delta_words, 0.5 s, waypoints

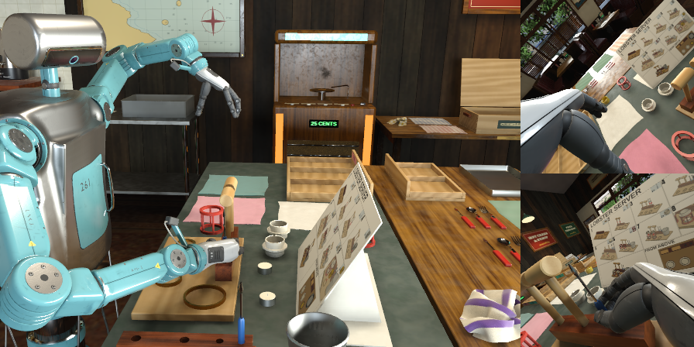R -82 506 1094, 0 30 95, 100 -2 0, 7, tips 15 35 124, 21 56 125, 4 57 125. L -131 248 1484, 0 100 0, -99 0 16, 96, tips 15 12 123, 21 -106 124, 4 -106 125. Base. Camera 601, 0 28 96, 100 -1 0

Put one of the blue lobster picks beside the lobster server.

R down 3 tipaway 0 close 7t501512496i499493498m501496499 L tipaway 0 B500500500
